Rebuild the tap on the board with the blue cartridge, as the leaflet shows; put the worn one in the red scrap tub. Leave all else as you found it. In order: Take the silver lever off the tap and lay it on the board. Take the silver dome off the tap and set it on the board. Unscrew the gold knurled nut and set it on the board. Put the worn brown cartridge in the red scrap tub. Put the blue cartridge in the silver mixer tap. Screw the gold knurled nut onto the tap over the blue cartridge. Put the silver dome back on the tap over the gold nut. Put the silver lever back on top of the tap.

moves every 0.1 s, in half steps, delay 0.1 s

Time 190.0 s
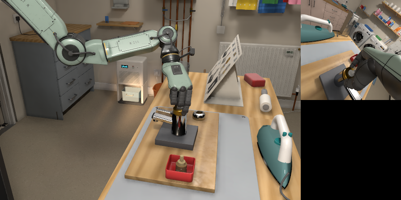C525 R527616482501600500521500402026t517523648i520584650m508552581r487548573e431565495

R496500500500526500500
R498498500500494500500t511529493m500501498r500501497
hold
Rt513529493i504473492m500502498
Rr499502499
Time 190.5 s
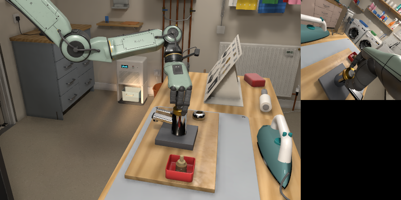C525 R527616482501600500513500401026t515524648i520584650m508553577r487550569e434563496

hold
R500500500500504500500
R500500500500512500500
R500500500500520500500
R500500500500524502500t512530493
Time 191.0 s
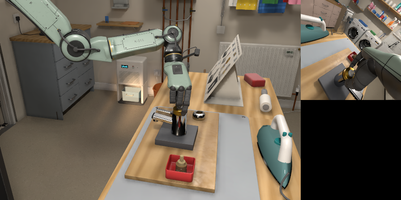C525 R527616482501600500509500400026t515524648i521584650m508554576r486552568e435562496

R500500500500524502500
R498500500500516500500t516529493
hold
hold
Rt500523494i503473491
